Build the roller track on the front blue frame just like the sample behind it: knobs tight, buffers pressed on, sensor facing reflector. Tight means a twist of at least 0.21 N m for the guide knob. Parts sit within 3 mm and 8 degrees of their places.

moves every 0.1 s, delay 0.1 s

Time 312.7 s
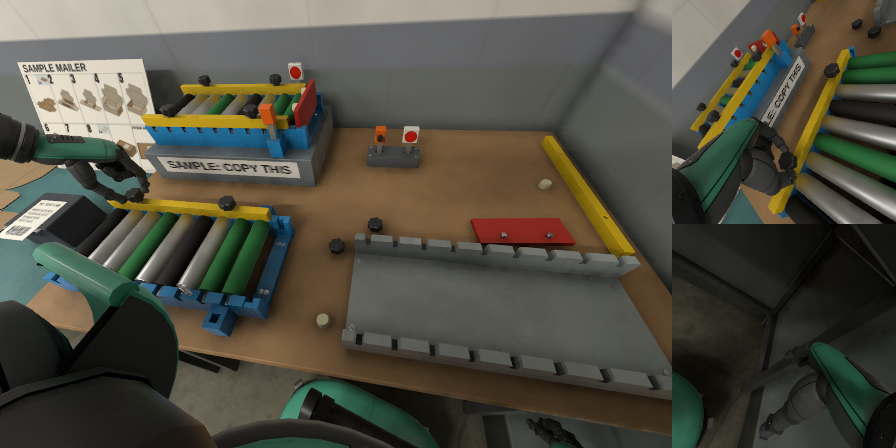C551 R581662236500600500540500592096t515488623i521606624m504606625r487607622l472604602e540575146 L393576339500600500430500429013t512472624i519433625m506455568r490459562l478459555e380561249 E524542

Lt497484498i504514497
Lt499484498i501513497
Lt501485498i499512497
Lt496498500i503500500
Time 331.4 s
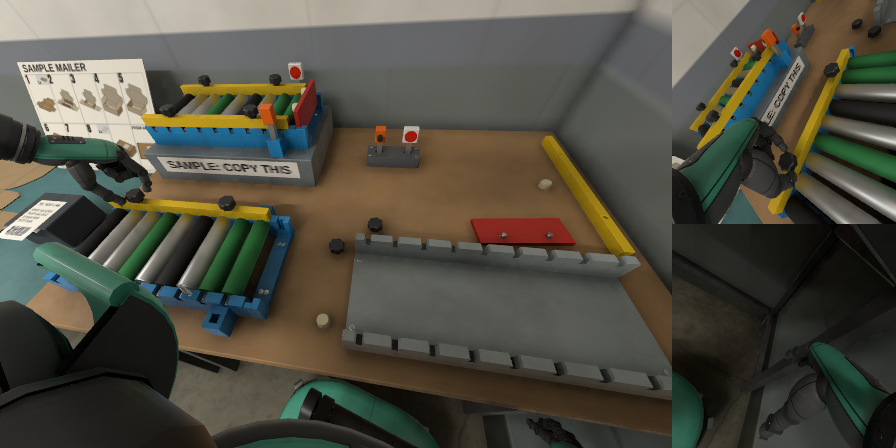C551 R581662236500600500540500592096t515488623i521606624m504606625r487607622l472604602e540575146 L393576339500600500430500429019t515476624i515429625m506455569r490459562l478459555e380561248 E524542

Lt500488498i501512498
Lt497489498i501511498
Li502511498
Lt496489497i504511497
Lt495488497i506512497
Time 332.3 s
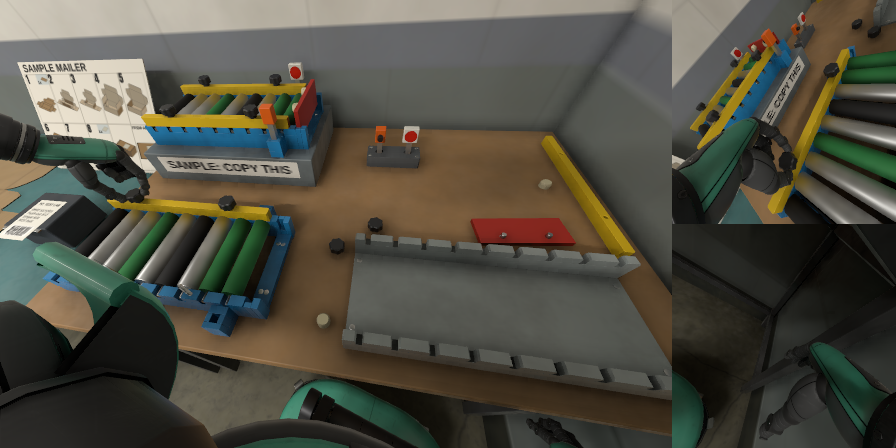C551 R581662236500600500540500592096t515488623i521606624m504606625r487607622l472604602e540575146 L393576339500600500430500429011t507471625i524436625m506455569r490459562l478459555e380562248 E524542

Lt501485498i499512497
Lt496497500i504500500
Lt495500499i505497500
Lt498502499i503496500
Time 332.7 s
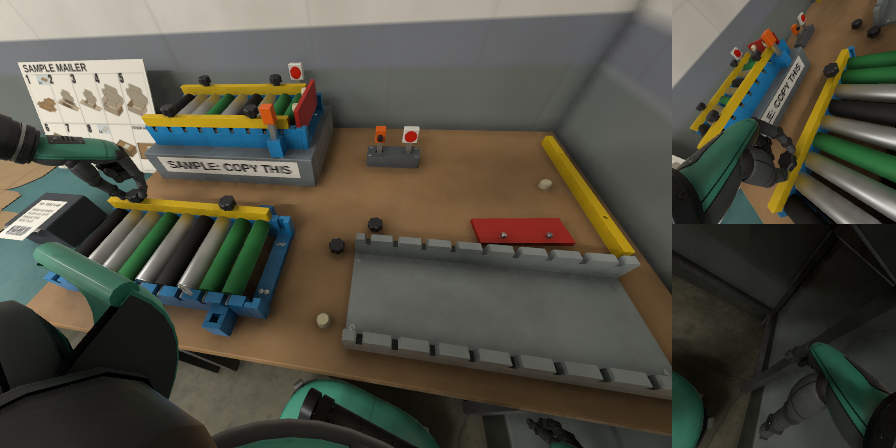C550 R581662236500600500540500592096t515488623i521606624m504606625r487607622l472604602e540575146 L393576339499600500430500429005t500467625i529440625m506455569r490459562l478459555e380562248 E524542

Lt504506499i496493500
Lt512508500i488492500
Lt517508500i484493500
Lt514503500i487497500
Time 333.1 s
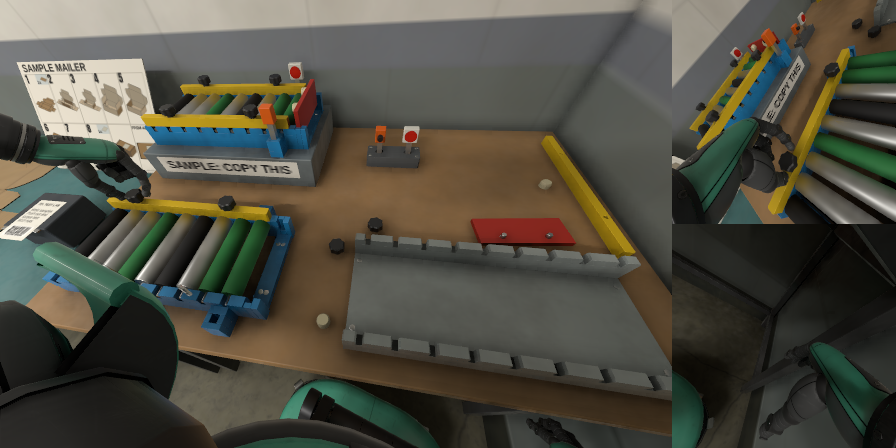C551 R581662236500600500540500592096t515488623i521606624m504606625r487607622l472604602e540575146 L393576339500600500430500429013t503472624i527432625m506455569r490459562l478459555e380561248 E524542

Lt508497499i494504499
Lt503490499i499510499
Lt501487498i501513498
Lt498489498i502511498
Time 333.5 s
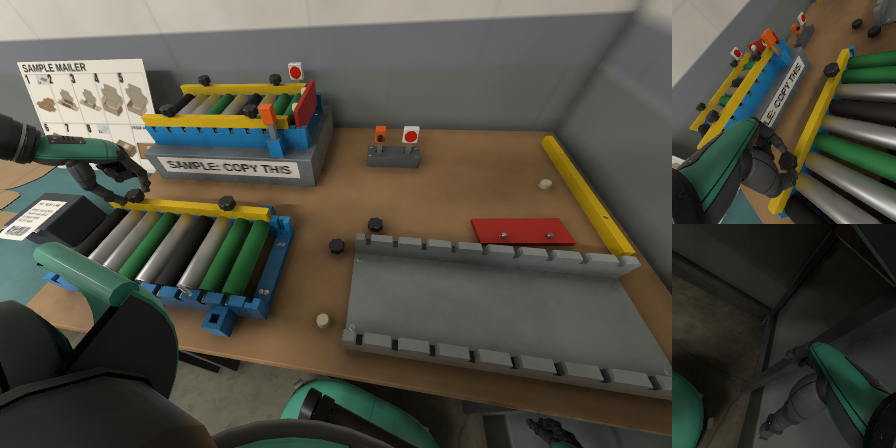C551 R581662236500600500540500592096t515488623i521606624m504606625r487607622l472604602e540575146 L393576339500600500430500429015t516473624i515432625m506455569r490459562l478459555e380561248 E524542

hold
Lt496489497i503511497
Lt495488497i504512497
Lt494487498i505512497
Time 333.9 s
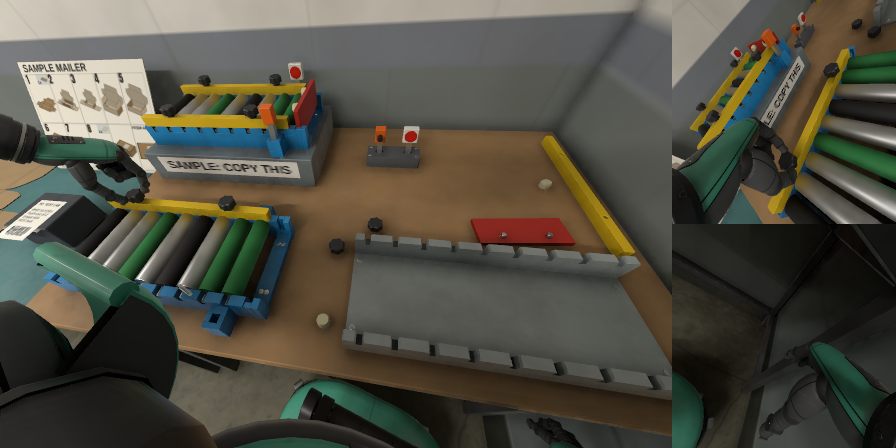C551 R581662236500600500540500592096t515488623i521606624m504606625r487607622l472604602e540575146 L393576339500600500430500429014t515472624i516433625m506455569r490459562l478459555e380562248 E524542

Lt495486498i506513497
Lt496485498i505513497
Lt498484498i503513497
Li500513497
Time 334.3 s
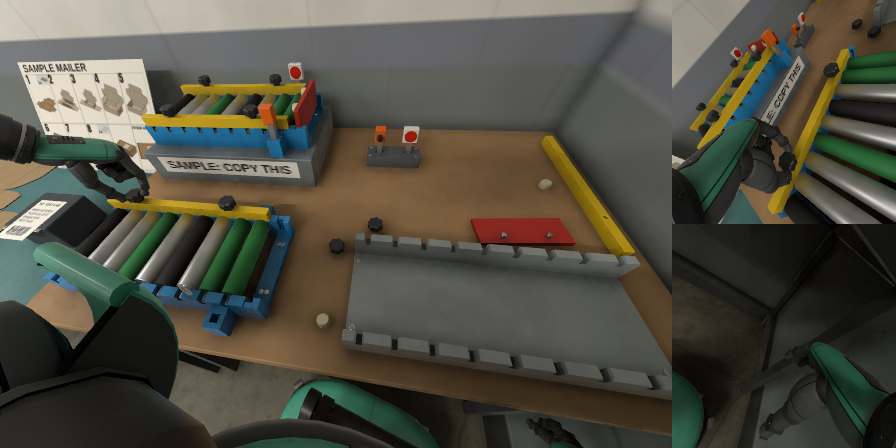C551 R581662236500600500540500592096t515488623i521606624m504606625r487607622l472604602e540575146 L393576339500600500430500429010t505470625i525436625m506455569r490459562l478459555e380562248 E524542

Lt496496500i503502500
Lt495499500i504498500
Lt496501500
Lt501504499i499494500
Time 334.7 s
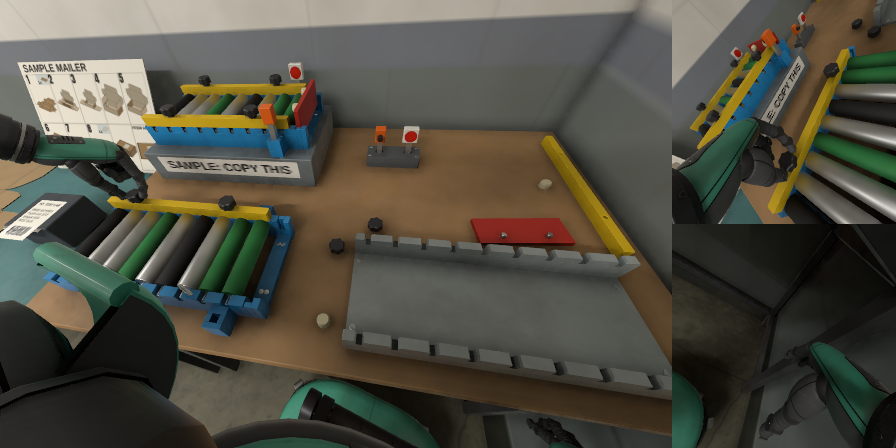C551 R581662236500600500540500592096t515488623i521606624m504606625r487607622l472604602e540575146 L393576339499600500430500429006t499468625i531439625m506455569r490459562l478459555e380561248 E524542

Lt509507499i491492500
Lt516508499i485492500
Lt516506500i485495500
Lt510500500i491501500
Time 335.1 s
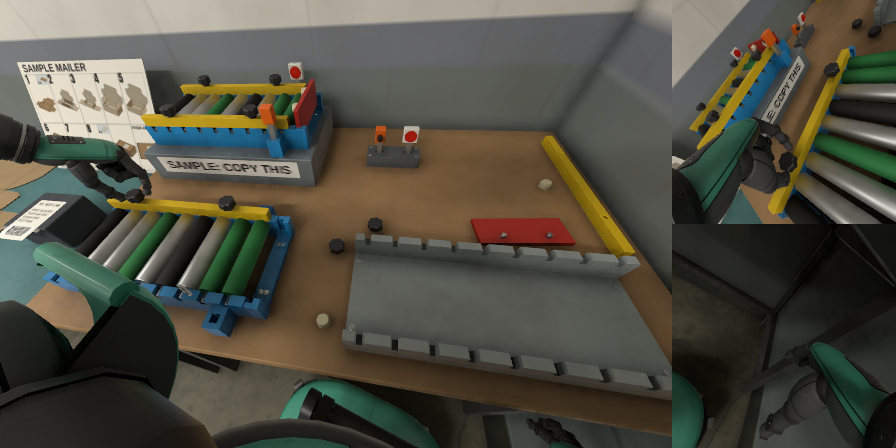C551 R581662236500600500540500592096t515488623i521606624m504606625r487607622l472604602e540575146 L393576339500600500430500429016t506473624i523431625m506455569r490459562l478459555e380561248 E524542

Lt505493499i498508499
Lt501488498i501513498
Lt499488498i502512498
Lt498489498
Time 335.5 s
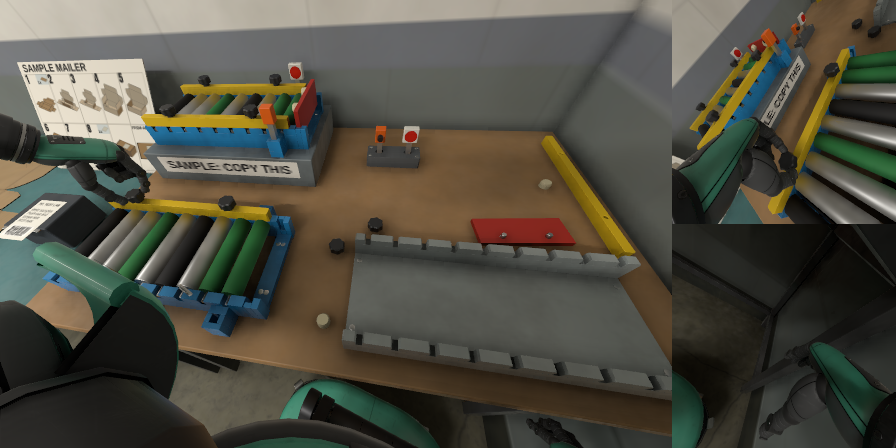C551 R581662236500600500540500592096t515488623i521606624m504606625r487607622l472604602e540575146 L393576339500600500430500429014t516473624i515433625m506455569r490459562l478459555e380561248 E524542

Lt497489497i503511497
Lt496488497i504511497
Lt495488497i505512496
Lt495486498i505513497
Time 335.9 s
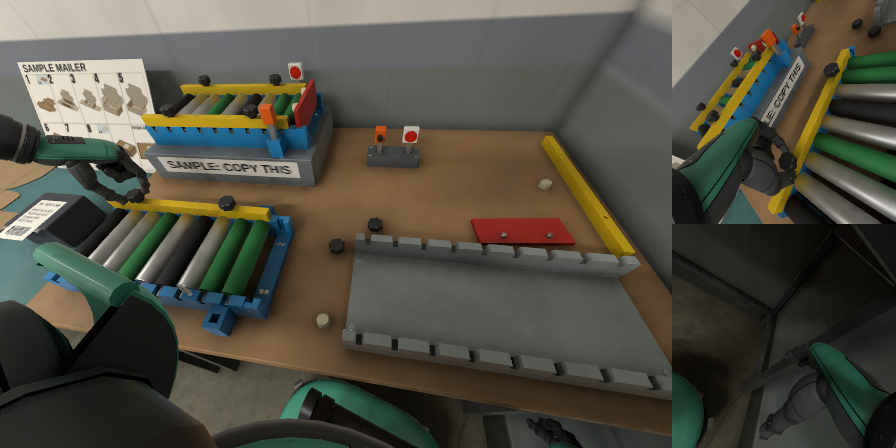C551 R581662236500600500540500592096t515488623i521606624m504606625r487607622l472604602e540575146 L393576339500600500430500429013t513472624i519433625m506455569r490459562l478459555e380562248 E524542

Lt495485498i504513497
Lt497484498i503513497
Lt499484498i501513497
Lt496495500i503503500
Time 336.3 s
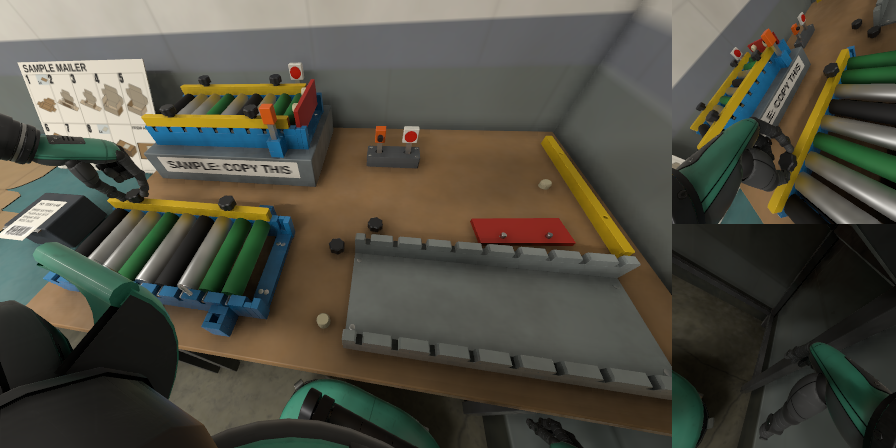C551 R581662236500600500540500592096t515488623i521606624m504606625r487607622l472604602e540575146 L393576339499600500430500429007t503469625i527438625m506455569r490459562l478459555e380562248 E524542

Lt496498500i504500500
Lt495500499i504498499
Lt499502499i501496499
Lt506506500i494493500
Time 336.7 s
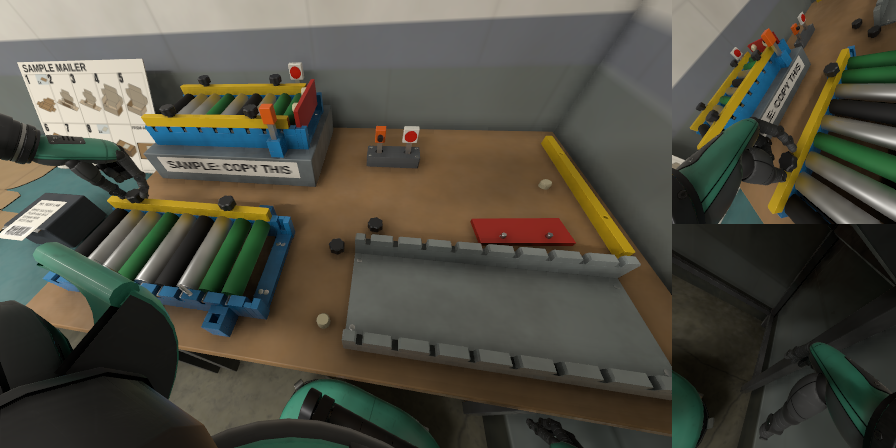C551 R581662236500600500540500592096t515488623i521606624m504606625r487607622l472604602e540575146 L393576339499600500430500429006t497467624i532438625m506455569r490459562l478459555e380561248 E524542

Lt514509500i487492500
L500500500t517507500i484494500
Lt513502499i489498500
Lt507496499i495505500
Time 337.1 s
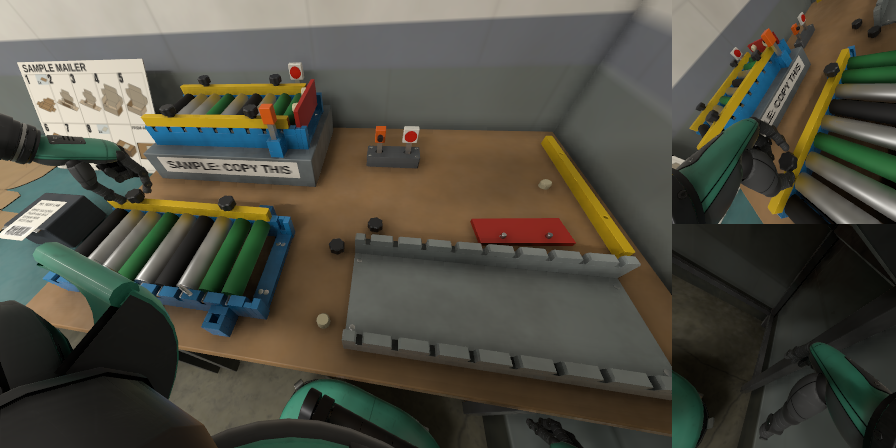C551 R581662236500600500540500592096t515488623i521606624m504606625r487607622l472604602e540575146 L393576339500600500430500429018t513475624i517429625m506455569r490459562l478459555e380561248 E524542

Lt502490498i500511499
Lt501487498i501513498
Lt498489498i502511498
Lt497489498i502511497
Lt496489498i504511497
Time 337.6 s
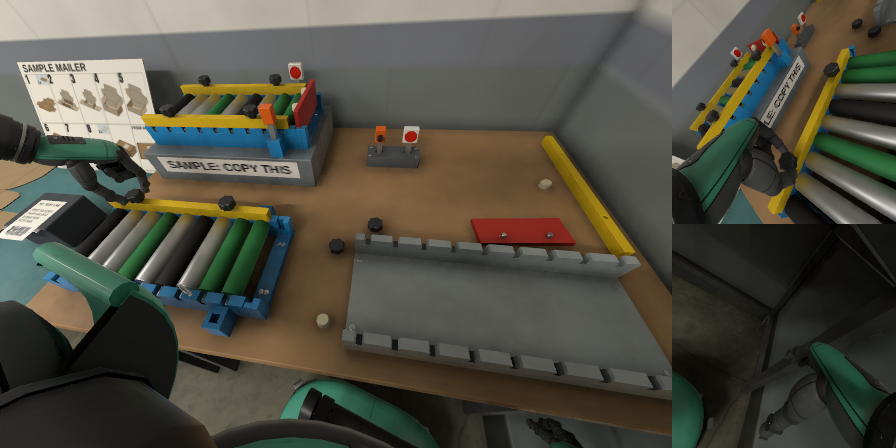C551 R581662236500600500540500592096t515488623i521606624m504606625r487607622l472604602e540575146 L393576339500600500430500429014t516472624i515433625m506455569r490459562l478459555e380561248 E524542

Lt495488498i505512497
Lt495487498i506512497
Lt495485498i505513497
Lt497485498i504514497
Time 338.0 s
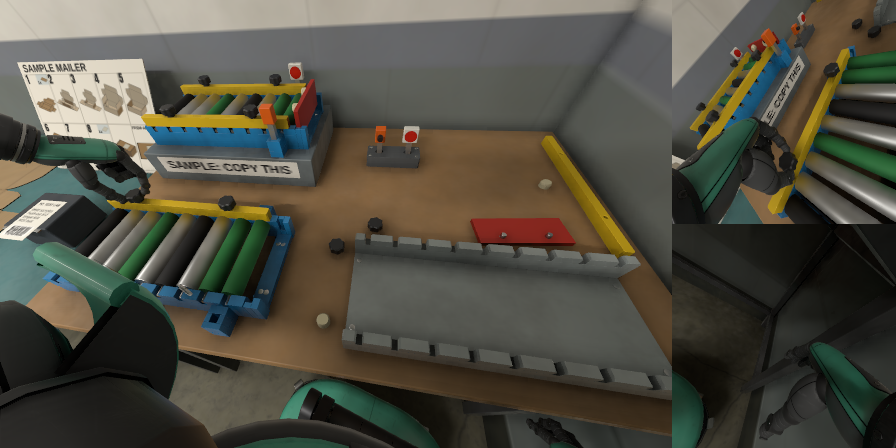C551 R581662236500600500540500592096t515488623i521606624m504606625r487607622l472604602e540575146 L393576339499600500430500429012t510472625i521434625m506455569r490459562l478459555e380561248 E524542

Lt499485498
Lt501485498i499512497
Lt497497500i503501500
Lt495500500i504498500
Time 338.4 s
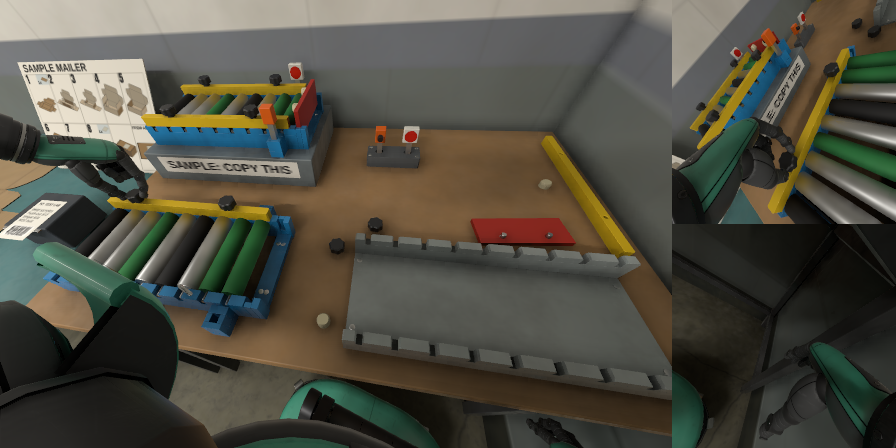C551 R581662236500600500540500592096t515488623i521606624m504606625r487607622l472604602e540575146 L393576339499600500430500429005t501467625i529439625m506455569r490459562l478459555e380561248 E524542

Lt497501500i503497500
Lt503505500i498494500
Lt511508500i490492500
Lt516508499i484493500
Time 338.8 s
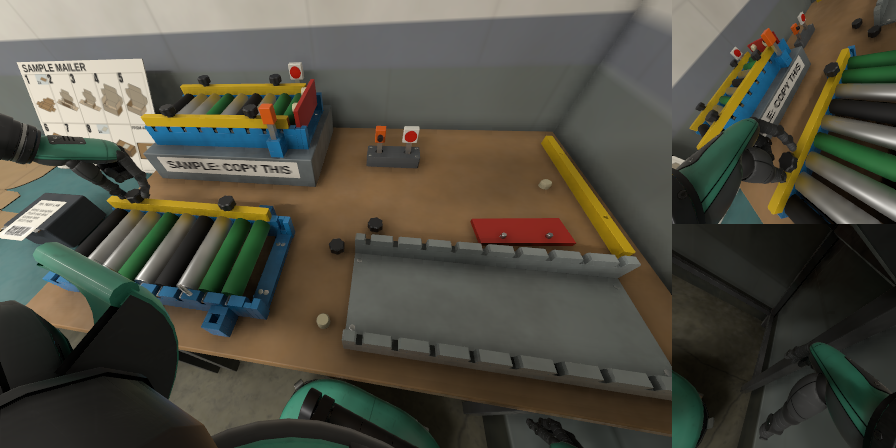C551 R581662236500600500540500592096t515488623i521606624m504606625r487607622l472604602e540575146 L393576339500600500430500429008t498469625i532436625m506455569r490459562l478459555e380561248 E524542

Lt515504499i486497500
Lt509498499i492502499
Lt504492499i499509499
Lt501488498i501512498
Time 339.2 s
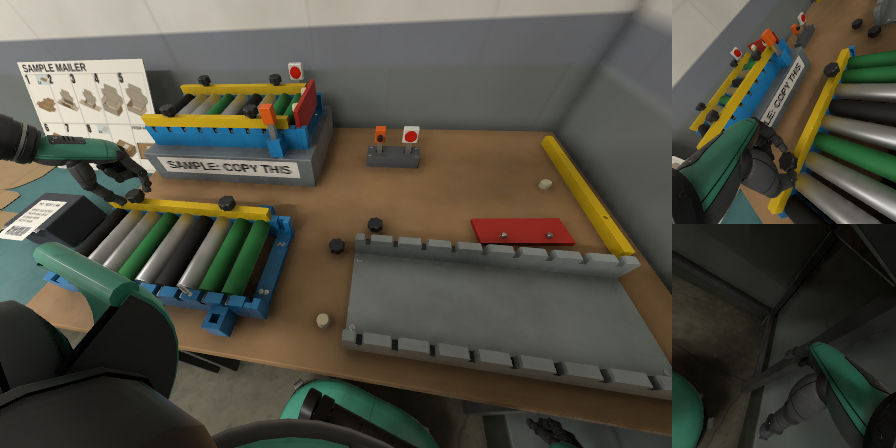C551 R581662236500600500540500592096t515488623i521606624m504606625r487607622l472604602e540575146 L393576339500600500430500429017t516475624i515430625m506455569r490459562l478459555e380561248 E524542

Lt499489498i502512498
Lt498489497
Lt497489497i503511497
Lt496488498i505511497
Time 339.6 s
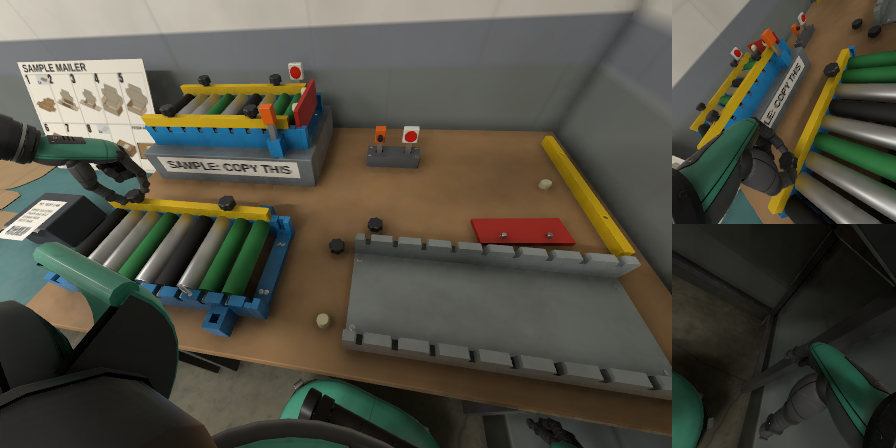C551 R581662236500600500540500592096t515488623i521606624m504606625r487607622l472604602e540575146 L393576339500600500430500429013t515472624i515433625m506455569r490459562l478459555e380561248 E524542

Lt495487498i506512497
Lt495486498i505513497
Lt496485498i504513497
Lt498484498i502513497
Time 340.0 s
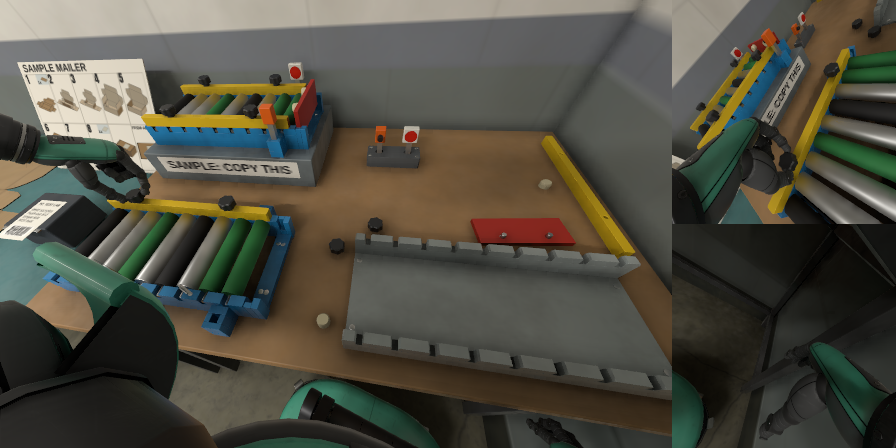C551 R581662236500600500540500592096t515488623i521606624m504606625r487607622l472604602e540575146 L393576339500600500430500429011t508471625i523435625m506455569r490459562l478459555e380562248 E524542

Li501513497
Lt497496500i503502500
Lt496499500i504499500
Lt496501500i504497500
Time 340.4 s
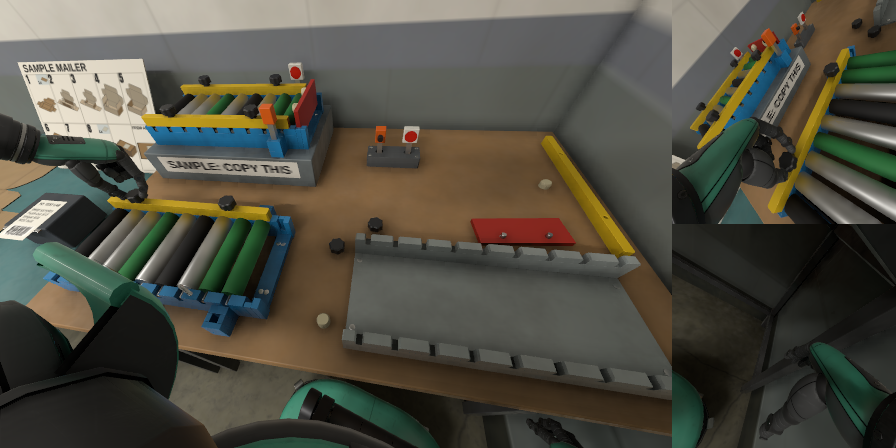C551 R581662236500600500540500592096t515488623i521606624m504606625r487607622l472604602e540575146 L393576339499600500430500429005t500467625i529440625m506455569r490459562l478459555e380562248 E524542

Lt500503499i500495499
Lt508506500i493493500
Lt515508500i486492500
Lt517507499i484494500
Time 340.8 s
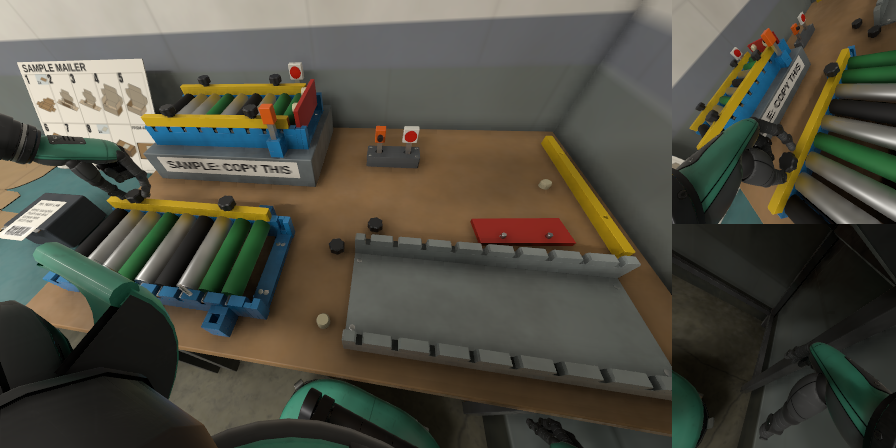C551 R581662236500600500540500592096t515488623i521606624m504606625r487607622l472604602e540575146 L393576339500600500430500429010t500470625i530434625m506455569r490459562l478459555e380561248 E524542

Lt512501499i490500500
Lt506494498i497507499
Lt502489498i501512498
Lt500488498i501512498
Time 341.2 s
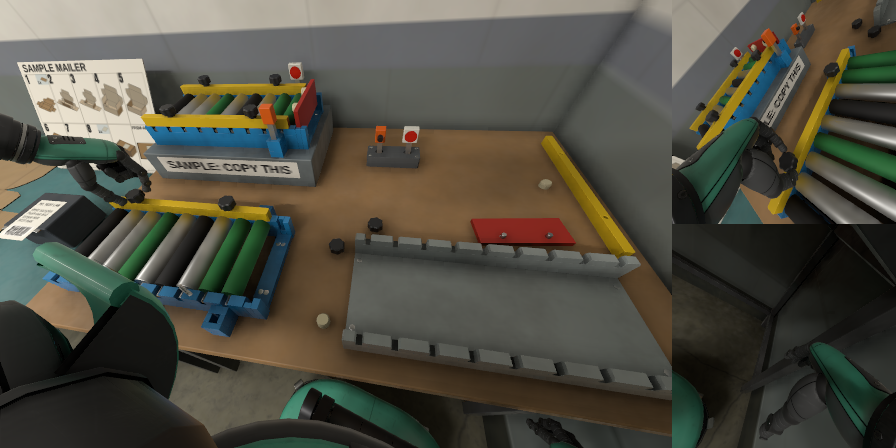C551 R581662236500600500540500592096t515488623i521606624m504606625r487607622l472604602e540575146 L393576339500600500430500429016t516474624i515431625m506455569r490459562l478459555e380561248 E524542

Lt497489498i501511498
Li502511498
Lt496489498i504511497
Lt495488498i505512497
Lt495486498i506512497
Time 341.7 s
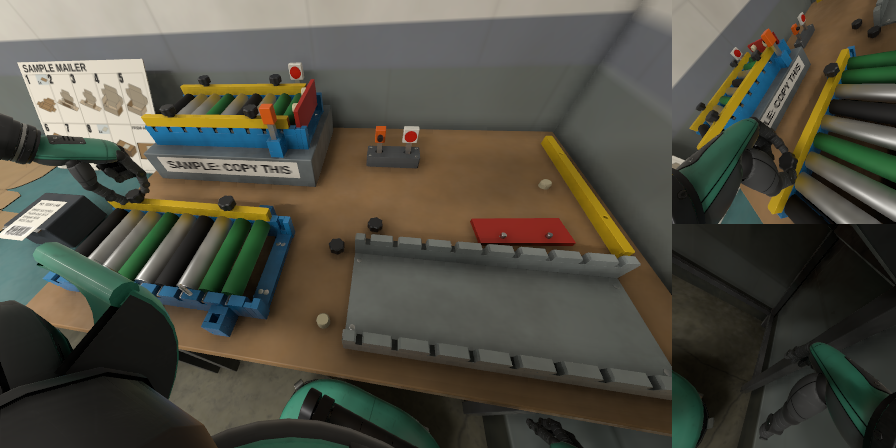C551 R580662236500600500540500592096t515488623i521606624m504606625r487607622l472604602e540575146 L393576339500600500430500429013t514473624i517433625m506455569r490459562l478459555e380562248 E524542

Lt495485498i505513497
Lt497484498i504513497
Lt498484498i501513497
Li499512497
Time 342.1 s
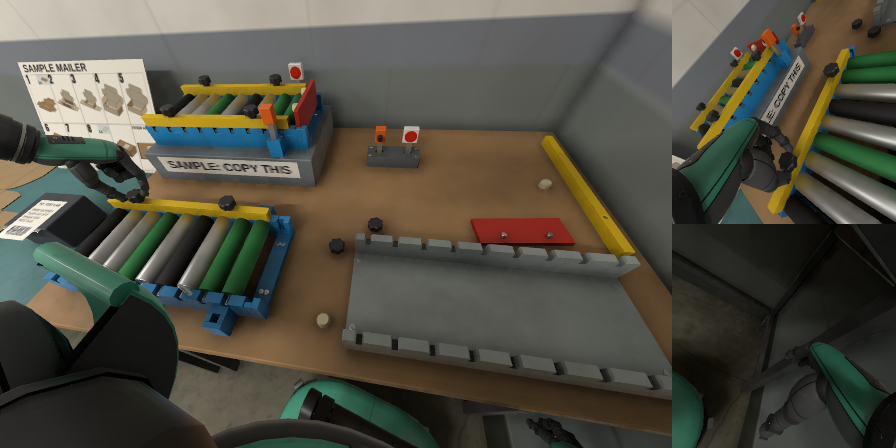C551 R581662236500600500540500592096t515488623i521606624m504606625r487607622l472604602e540575146 L393576339499600500430500429009t505470625i526437625m506455569r490459562l478459555e380562248 E524542

Lt496498500i504500500
Lt495500500i505498500
Lt498502499i503496500
Lt504505499i496493500
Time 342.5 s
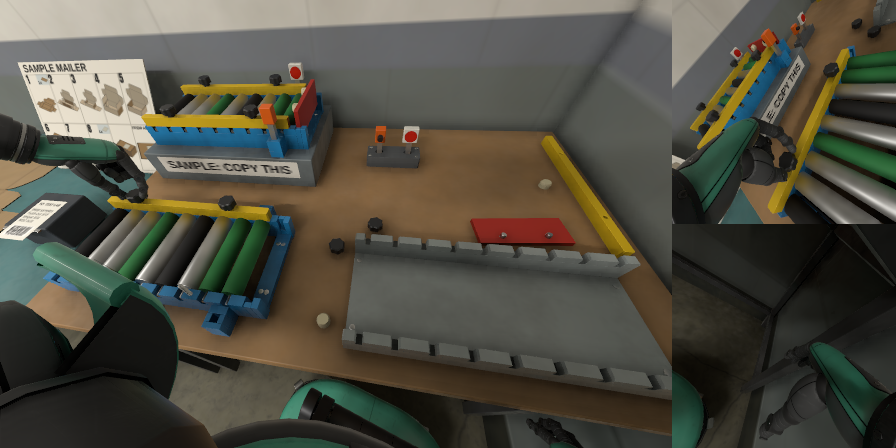C551 R581662236500600500540500592096t515488623i521606624m504606625r487607622l472604602e540575146 L393576339499600500430500429006t498468625i531439625m506455569r490459562l478459555e380561248 E524542

Lt512508500i488491500
Lt517508500i484493500
Lt514503500i487498500
Lt508497499i494504499
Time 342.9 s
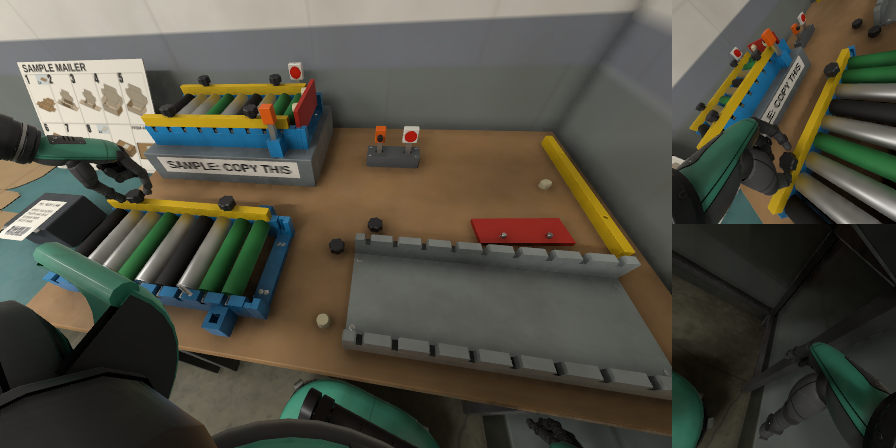C551 R581662236500600500540500592096t515488623i521606624m504606625r487607622l472604602e540575146 L393576339500600500430500429017t509475625i521430625m506455569r490459562l478459555e380561248 E524542

Lt503490498i499510498
Lt501487498i501513498
Lt498489498
Li502511498
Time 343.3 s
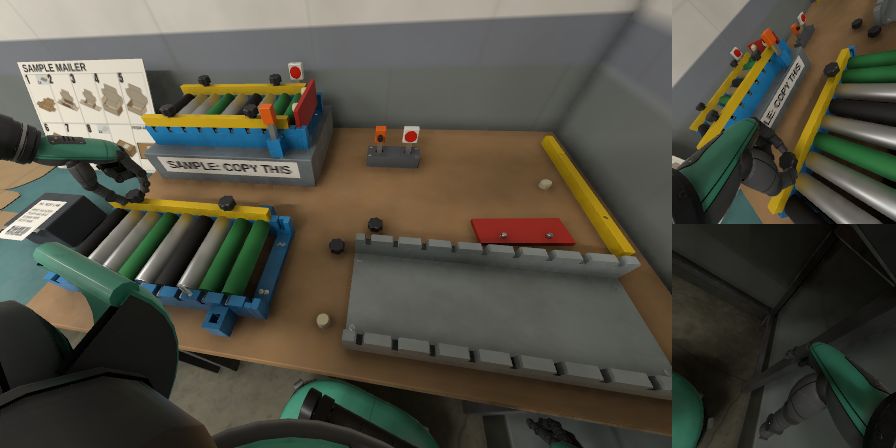C551 R581662236500600500540500592096t515488623i521606624m504606625r487607622l472604602e540575146 L393576339500600500430500429014t516473624i515433625m506455569r490459562l478459555e380562248 E524542

Lt497489497i504511497
Lt496488497i505512497
Lt495487498i506512497
Lt495485498i505513497
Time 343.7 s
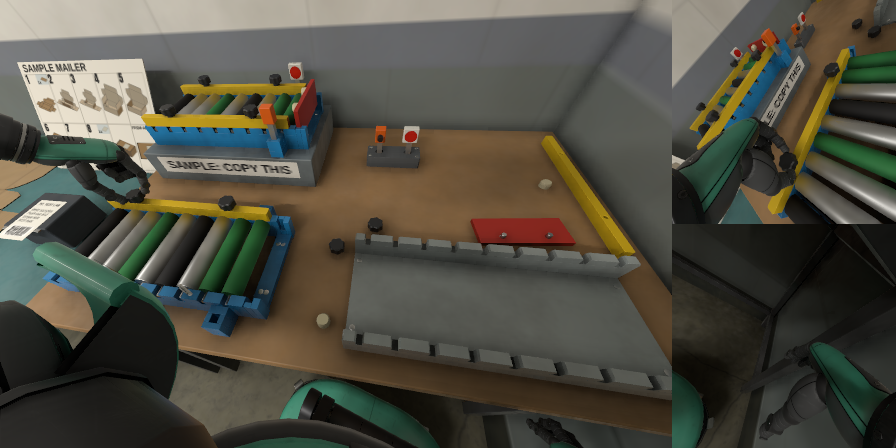C551 R581662236500600500540500592096t515488623i521606624m504606625r487607622l472604602e540575146 L393576339500600500430500429013t512473624i519434625m506455569r490459562l478459555e380562248 E524542

Lt496484498i504513497
Lt498484498i502513497
Lt500485498i500513497
Lt496496500i503502500
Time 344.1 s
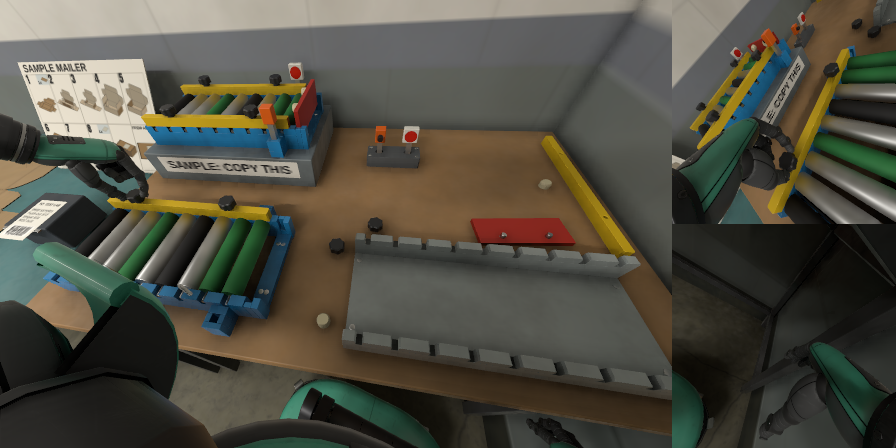C551 R581662236500600500540500592096t515488623i521606624m504606625r487607622l472604602e540575146 L393576339500600500430500429007t502468625i528439625m506455569r490459562l478459555e380562248 E524542

Lt495499500i504499500
Lt496501499i504497499
Lt501504499i499494500
Lt509508500i491492500
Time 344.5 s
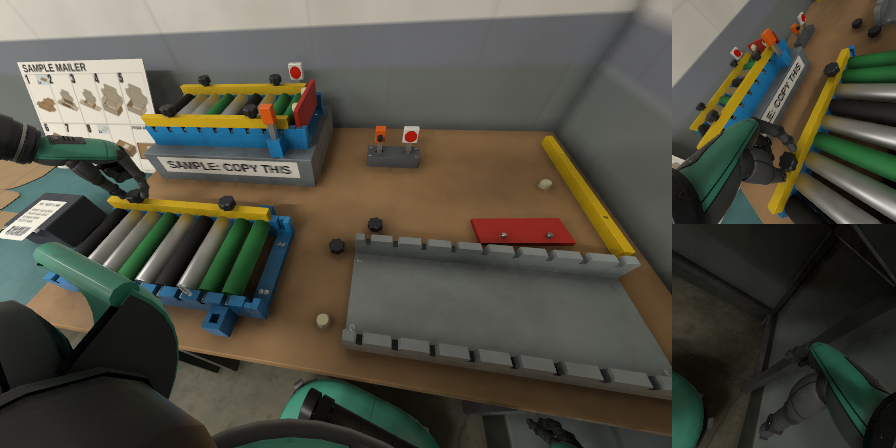C551 R581662236500600500540500592096t515488623i521606624m504606625r487607622l472604602e540575146 L393576339499600500430500429006t497468624i532438625m506455569r490459562l478459555e380561248 E524542

Lt516508500i485492500
Lt516506500i485495500
L500500500t511499499i492501500
Lt505493499i498508499
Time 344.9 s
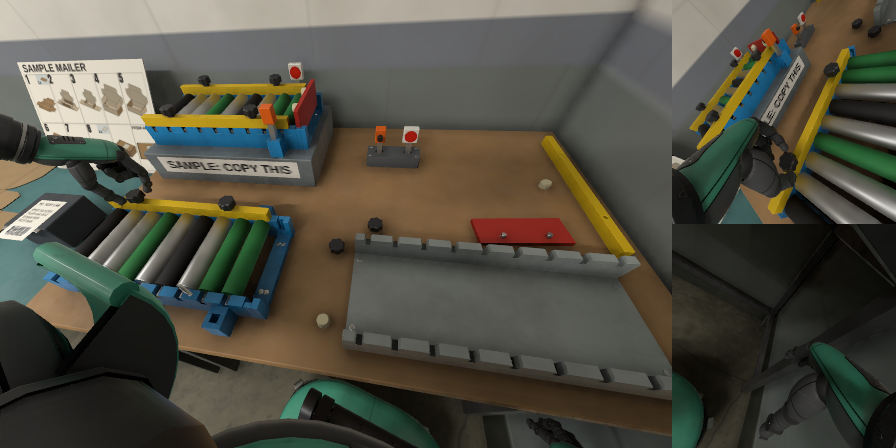C551 R581662236500600500540500592096t515488623i521606624m504606625r487607622l472604602e540575146 L393576339500600500430500429019t514476624i516429625m506455569r490459562l478459555e380561248 E524542

Lt502488498i501513498
Lt498488498i501512498
hold
Lt496489497i502511497
Lt496488497i504511497
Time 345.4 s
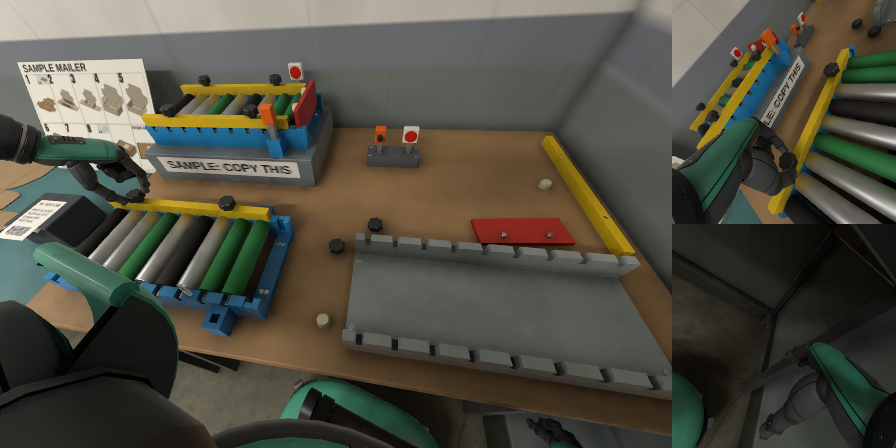C551 R580662236500600500540500592096t515488623i521606624m504606625r487607622l472604602e540575146 L393576339500600500430500429014t516473624i515433625m506455569r490459562l478459555e380562248 E524542

Lt495487498i506512497
Lt495486498i506512497
Lt495485498i504513497
Lt497484498i503514497
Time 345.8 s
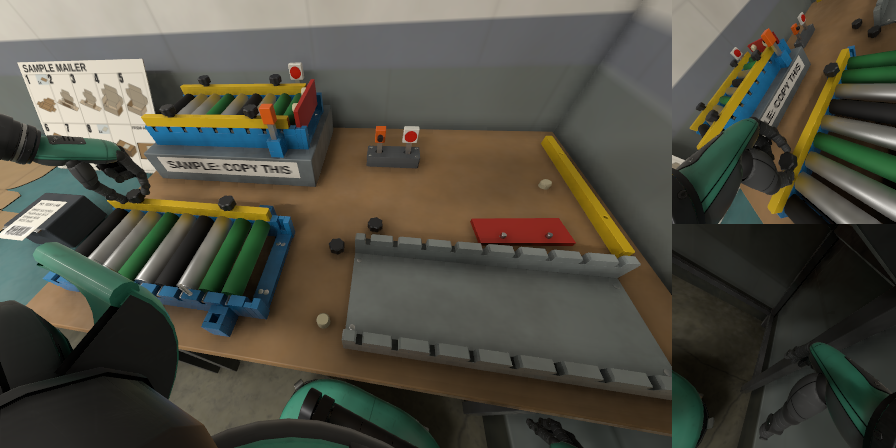C551 R581662236500600500540500592096t515488623i521606624m504606625r487607622l472604602e540575146 L393576339500600500430500429012t509472625i522434625m506455569r490459562l478459555e380562248 E524542

Lt499484498
Lt495495499i503503499
Lt495498499i503500499
Lt495500500i504498500
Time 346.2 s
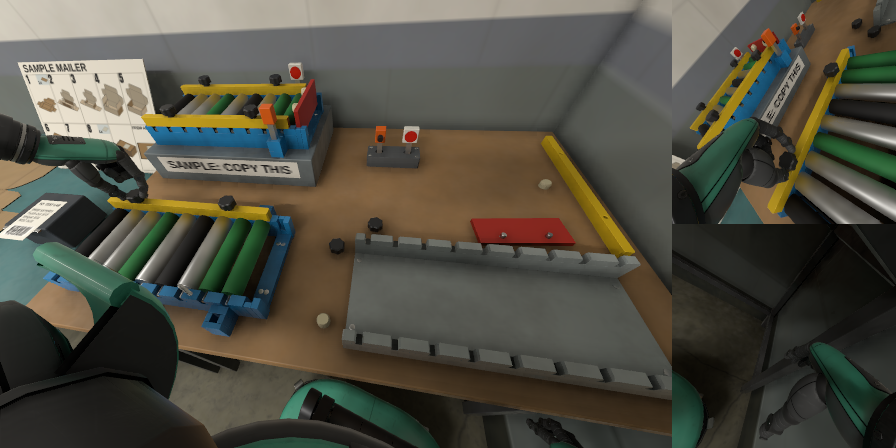C551 R581662236500600500540500592096t515488623i521606624m504606625r487607622l472604602e540575146 L393576339499600500430500429006t501468625i529439625m506455569r490459562l478459555e380562248 E524542

Lt499502500i501496500
Lt507506500i495493500
Lt514508500i487492500
Lt517507499i484494500
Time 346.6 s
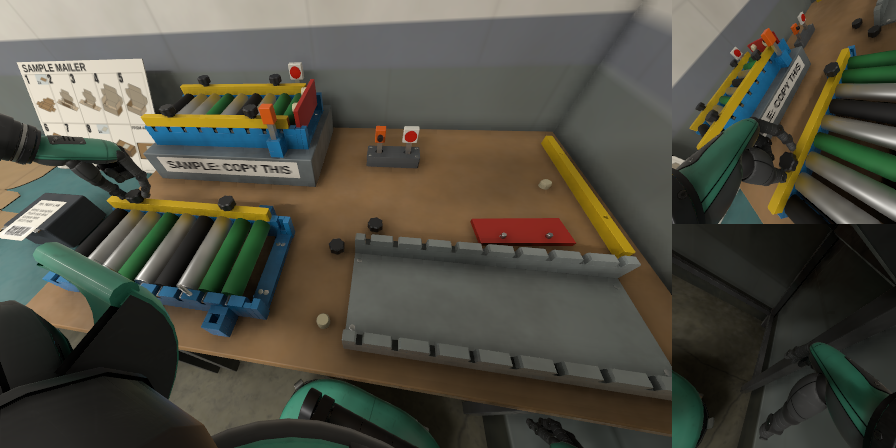C551 R581662236500600500540500592096t515488623i521606624m504606625r487607622l472604602e540575146 L393576339500600500430500429009t499469625i530435625m506455569r490459562l478459555e380561248 E524542

Lt513502499i489499500
Lt507496499i495505500
Lt502490498i500511498
Lt500487498i501513498
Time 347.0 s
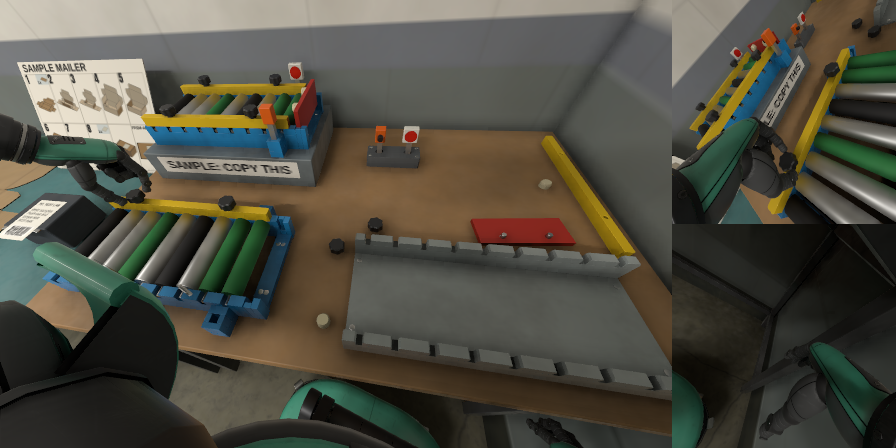C551 R581662236500600500540500592096t515488623i521606624m504606625r487607622l472604602e540575146 L393576339500600500430500429017t516474624i515431625m506455569r490459562l478459555e380561248 E524542

Lt498489498
Lt497489498i502511498
Lt496489498i504511497
Lt495488498i505512497
Lt495487497i506512496
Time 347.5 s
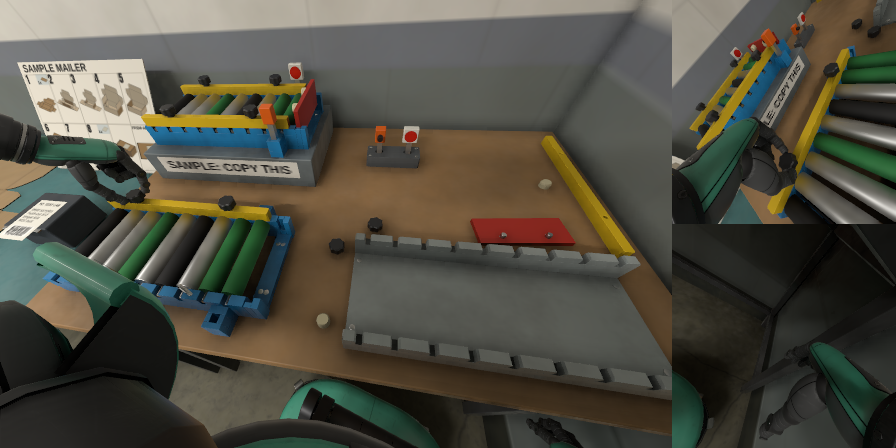C551 R580662236500600500540500592096t515488623i521606624m504606625r487607622l472604602e540575146 L393576339500600500430500429013t514472625i516433625m506455569r490459562l478459555e380562248 E524542

Lt495485498i505513497
Lt496484498i504513497
Lt498484498i502514497
hold
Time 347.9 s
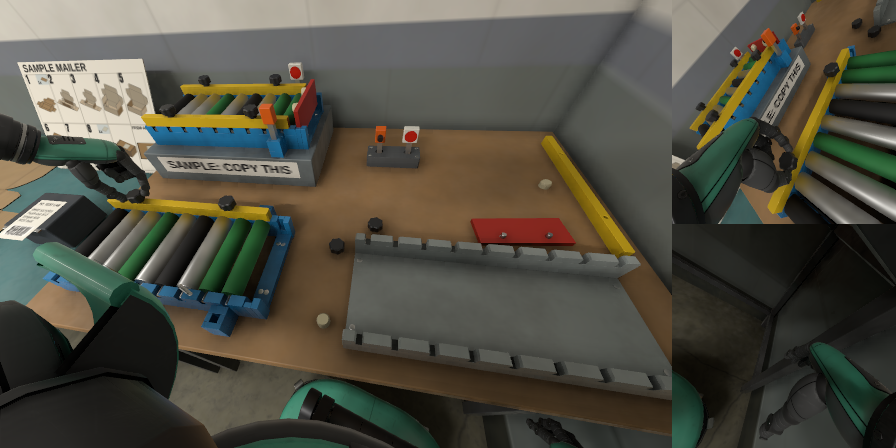C551 R581662236500600500540500592096t515488623i521606624m504606625r487607622l472604602e540575146 L393576339499600500430500429009t505470625i526436625m506455569r490459562l478459555e380561248 E524542

Lt497497500i503501500
Lt495500500i504498500
Lt497501500i503497500
Lt503505500i498494500
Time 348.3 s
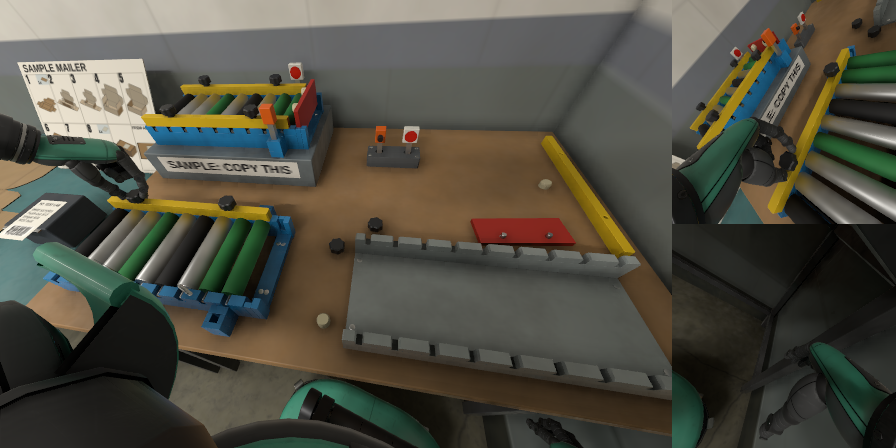C551 R581662236500600500540500592096t515488623i521606624m504606625r487607622l472604602e540575146 L393576339499600500430500429006t498468625i531439625m506455569r490459562l478459555e380561248 E524542

Lt511508500i490492500
Lt517508500i484492500
Lt515504499i486496500
Lt509498499i492502500
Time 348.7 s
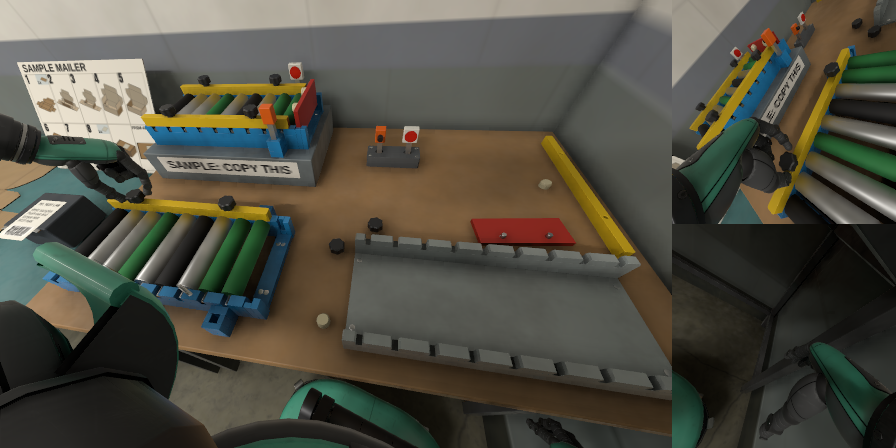C551 R581662236500600500540500592096t515488623i521606624m504606625r487607622l472604602e540575146 L393576339500600500430500429017t508474625i522430625m506455569r490459562l478459555e380561248 E524542

Lt503492498i498509499
Lt501488498i501513498
Lt498489498i502512498
Li502511497
